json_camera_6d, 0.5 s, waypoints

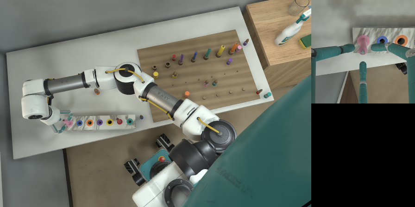R -445 89 1113, -2 25 97, 88 46 -10, 37, tips 0 -25 199, 21 12 199, -22 12 200. Base. Camera 1212, 0 -26 -97
{"arm": {"position": [-0.445, 0.089, 1.113], "rotation": [0.471, -0.851, 0.230, 0.882, 0.461, -0.102], "gripper": 0.037, "thumb": [0.000, -0.025, 0.199], "index": [0.021, 0.012, 0.199], "middle": [-0.022, 0.012, 0.200]}, "base": [0.000, 0.000, 0.000]}

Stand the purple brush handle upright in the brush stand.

{"arm": {"position": [-0.443, 0.078, 1.082], "rotation": [0.472, -0.851, 0.230, 0.882, 0.461, -0.103], "gripper": 0.037, "thumb": [0.000, -0.025, 0.199], "index": [0.022, 0.012, 0.199], "middle": [-0.021, 0.012, 0.199]}, "base": [0.000, 0.000, 0.000]}
